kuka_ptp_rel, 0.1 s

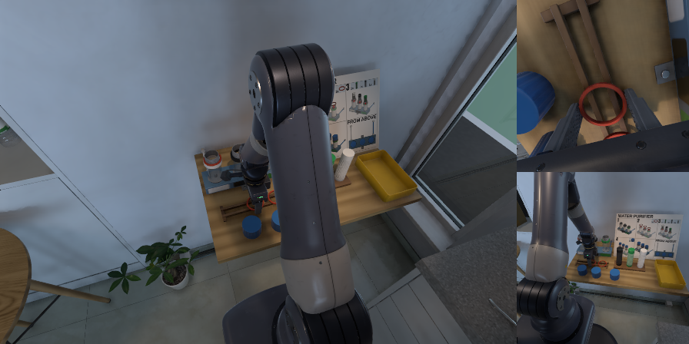R joints 0 43 102 0 35 91, 456 4 21, 0 0 -100, 100 -1 0, 57. Torso joints 547. Base. Head -17 50. Camera 15 131 719, 62 -19 -76, -30 -95 0

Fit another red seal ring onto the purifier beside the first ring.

PTP_REL {A1 0.00, A2 -1.14, A3 -0.03, A4 -0.01, A5 1.17, A6 0.00}
GRIP(53.5)
